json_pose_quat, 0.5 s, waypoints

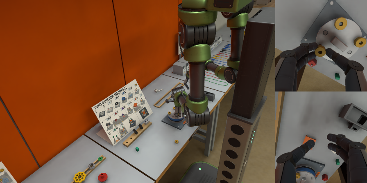R 362 -320 921, 0 0 -100, -86 -51 0, 27, tips 0 -23 146, 12 21 146, -12 22 146. L 304 -23 893, 0 0 -100, 55 -84 0, 17, tips 0 18 145, 12 -16 146, -12 -17 146. Base. Camera -292 983 1883, 57 -60 -56, -76 -64 -10
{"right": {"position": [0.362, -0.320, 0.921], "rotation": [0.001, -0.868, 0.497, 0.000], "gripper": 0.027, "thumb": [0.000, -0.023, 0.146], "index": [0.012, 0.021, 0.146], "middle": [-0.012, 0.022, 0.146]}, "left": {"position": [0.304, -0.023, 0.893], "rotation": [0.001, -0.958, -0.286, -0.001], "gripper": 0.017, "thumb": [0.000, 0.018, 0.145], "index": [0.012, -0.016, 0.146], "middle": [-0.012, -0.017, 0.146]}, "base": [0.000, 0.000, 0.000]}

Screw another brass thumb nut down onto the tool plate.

{"right": {"thumb": [0.000, -0.022, 0.146], "index": [0.012, 0.021, 0.147], "middle": [-0.012, 0.021, 0.146]}, "left": {"position": [0.305, -0.022, 0.883], "rotation": [0.011, -0.958, -0.286, 0.001], "gripper": 0.002, "thumb": [0.000, 0.014, 0.143], "index": [0.012, -0.014, 0.146], "middle": [-0.012, -0.014, 0.145]}}
